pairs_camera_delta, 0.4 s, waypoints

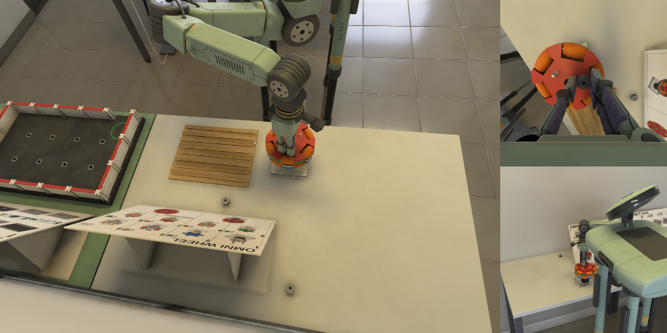R 105 -61 821, 12 47 87, -47 80 -37, 22. Base. Camera 838, -12 -47 -88

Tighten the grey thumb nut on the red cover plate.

position x=-1 y=+0 z=+0 rotation rx=+6.3 ry=+25.6 rz=+47.8 grip=-22 | base forward=+0 left=+0 turn_left=+0.0
